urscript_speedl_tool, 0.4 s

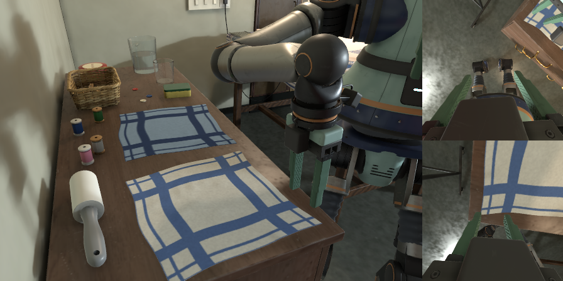R 160 334 407, 6 100 2, -44 0 90, 42. L 366 141 447, 0 100 0, -92 0 40, 80. Camera 398, 0 50 87, 100 1 0

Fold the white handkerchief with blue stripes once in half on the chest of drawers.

speedl(in_tool([-0.002, -0.032, 0.003, -0.08, 0.12, 0.01]), a=5) # right
rq_move(121) # right
speedl(in_tool([0.000, 0.000, 0.000, 0.00, 0.00, 0.00]), a=5) # left
rq_move(0) # left
